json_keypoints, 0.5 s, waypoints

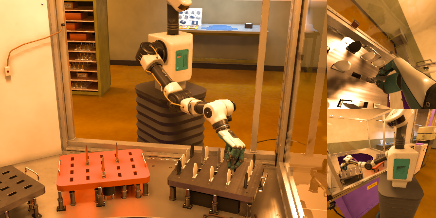R 715 -267 146, 12 -26 -96, 95 31 3, 2, tips 15 36 124, 24 52 126, 6 54 125, -10 43 56, -22 42 51. Base. Camera 1641 -1282 879, -75 56 -35, 59 80 0
{"arm": {"points": [700.7, -235.6, 260.4, 704.7, -270.6, 145.2, 725.3, -263.8, 145.9], "thumb": [14.9, 36.4, 123.9], "index": [23.7, 52.4, 125.7], "middle": [6.2, 53.8, 125.1], "ring": [-9.7, 42.7, 55.9], "little": [-21.8, 41.7, 50.6]}, "base": [0.0, 0.0, 0.000]}

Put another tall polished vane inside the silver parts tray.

{"arm": {"points": [699.6, -235.1, 247.1, 704.5, -269.8, 131.9, 723.5, -263.6, 132.6], "thumb": [17.0, 49.0, 118.8], "index": [21.9, 44.9, 123.2], "middle": [6.1, 48.2, 122.6], "ring": [-9.9, 42.9, 55.8], "little": [-20.9, 40.8, 51.3]}}
